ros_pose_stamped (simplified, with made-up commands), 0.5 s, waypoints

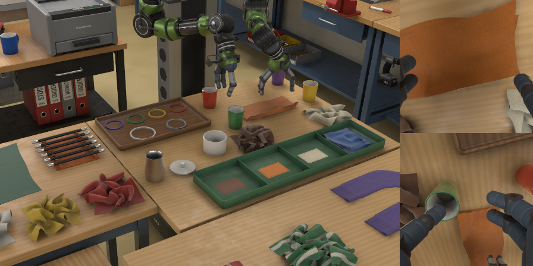R 383 -128 147, -6 0 -100, -99 14 6, 46, tips 0 -32 146, 12 31 146, -12 31 147. L 375 127 79, 0 0 -100, 35 94 0, 112, tips 0 65 146, 12 -64 146, -12 -64 146. Base. Camera 1860 -1159 1003, -73 46 -50, 52 85 1
right_pose: {position: {x: 0.3833, y: -0.1284, z: 0.1475}, orientation: {x: 0.657, y: -0.754, z: -0.021, w: 0.022}}
right_gripper: {position: 0.0460}
right_thumb: {thumb_x: 0.0000, thumb_y: -0.0322, thumb_z: 0.1456}
right_index: {index_x: 0.0115, index_y: 0.0309, index_z: 0.1465}
right_middle: {middle_x: -0.0115, middle_y: 0.0307, middle_z: 0.1467}
left_pose: {position: {x: 0.3746, y: 0.1269, z: 0.0790}, orientation: {x: 0.177, y: 0.984, z: 0.002, w: 0.002}}
left_gripper: {position: 0.1116}
left_thumb: {thumb_x: 0.0000, thumb_y: 0.0647, thumb_z: 0.1456}
left_index: {index_x: 0.0115, index_y: -0.0639, index_z: 0.1465}
left_middle: {middle_x: -0.0115, middle_y: -0.0641, middle_z: 0.1463}
base: {forward: 0.0000, left: 0.0000, turn_left: 0.000}

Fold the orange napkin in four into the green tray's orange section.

right_pose: {position: {x: 0.3727, y: -0.1454, z: 0.1475}, orientation: {x: 0.641, y: -0.767, z: -0.004, w: 0.004}}
right_gripper: {position: 0.0464}
right_thumb: {thumb_x: 0.0000, thumb_y: -0.0323, thumb_z: 0.1455}
right_index: {index_x: 0.0115, index_y: 0.0314, index_z: 0.1463}
right_middle: {middle_x: -0.0115, middle_y: 0.0313, middle_z: 0.1466}
left_pose: {position: {x: 0.3718, y: 0.0948, z: 0.0628}, orientation: {x: 0.036, y: 0.999, z: -0.001, w: 0.000}}
left_gripper: {position: 0.1121}
left_thumb: {thumb_x: 0.0000, thumb_y: 0.0653, thumb_z: 0.1457}
left_index: {index_x: 0.0115, index_y: -0.0636, index_z: 0.1470}
left_middle: {middle_x: -0.0115, middle_y: -0.0634, middle_z: 0.1464}
base: {forward: -0.0001, left: 0.0001, turn_left: 0.000}
